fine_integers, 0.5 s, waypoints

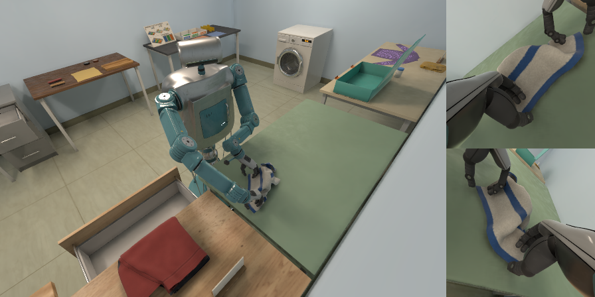R 586 -175 827, 0 0 -100, 27 96 0, 34, tips 15 22 125, 21 71 125, 4 71 125. L 442 -39 825, 0 0 -100, -86 -50 0, 31, tips 15 -24 124, 21 -70 125, 4 -70 125. Base. Camera 963 -638 1745, -58 47 -67, 68 73 -7
58646,-17470,82672,-4335,-31095,3,3356,1504,2238,12477,2095,7109,12525,407,7080,12525,44215,-3938,82472,27213,-15659,-37,3083,1524,-2409,12411,2104,-6979,12537,415,-7005,12488,0,0,0

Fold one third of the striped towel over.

58668,-17482,81589,-4340,-31094,5,3376,1522,2240,12482,2094,7134,12573,404,7059,12518,44227,-3919,81393,27218,-15670,-40,3128,1524,-2380,12399,2101,-6952,12534,418,-7027,12496,2,0,0
